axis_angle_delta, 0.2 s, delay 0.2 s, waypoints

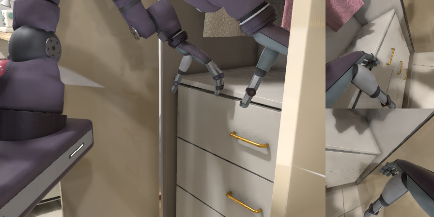R 604 109 262, 0 0 -100, 100 0 0, 114, tips 15 -24 137, 21 109 141, 4 109 141, -13 110 136, -28 111 118. L 420 453 203, 0 0 -100, -100 0 0, 114, tips 15 24 137, 21 -109 141, 4 -109 140, -13 -110 136, -28 -111 118. Camera 479 -496 419, -16 95 -28, 99 16 0

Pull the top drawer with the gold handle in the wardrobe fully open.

right position: 0.0 0.0 4.5; rotation: 0.56 -0.73 0.38 0.1
left position: 0.0 0.0 4.5; rotation: 0.92 -0.29 0.26 0.1
